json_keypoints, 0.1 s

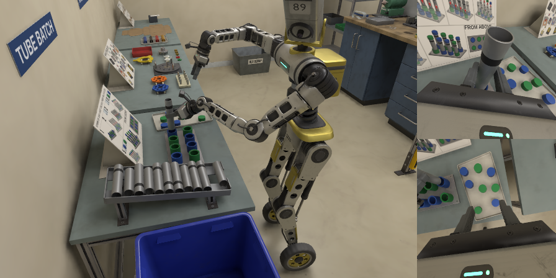R 473 -362 1067, 42 3 -91, 7 -100 0, 56. L 618 -127 969, 78 -47 -42, -51 -86 0, 35. Base. Camera 576 1165 1665, -9 -83 -55, -99 13 -4
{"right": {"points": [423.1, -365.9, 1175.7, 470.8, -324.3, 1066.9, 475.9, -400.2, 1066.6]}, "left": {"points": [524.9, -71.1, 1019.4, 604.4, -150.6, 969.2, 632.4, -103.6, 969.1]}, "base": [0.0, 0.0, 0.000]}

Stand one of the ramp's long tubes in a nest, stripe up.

{"right": {"points": [423.0, -366.0, 1175.7, 470.7, -324.4, 1066.9, 475.7, -400.2, 1066.6]}, "left": {"points": [524.7, -71.2, 1019.7, 606.5, -146.0, 968.8, 629.5, -107.7, 968.9]}}
